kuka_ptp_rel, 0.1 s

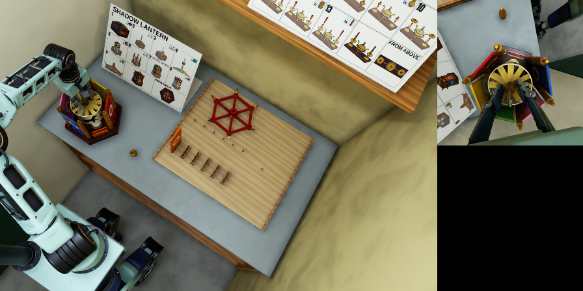R joints -74 45 -53 90 38 65 103, 445 347 173, 0 1 -100, -100 1 0, 38. Torso joints 378. Base. Camera 156 -275 1321, 34 9 -93, 53 -84 12

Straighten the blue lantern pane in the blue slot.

PTP_REL {A1 -0.34, A2 -1.29, A3 -0.76, A4 -0.97, A5 -1.19, A6 1.84, A7 0.80}
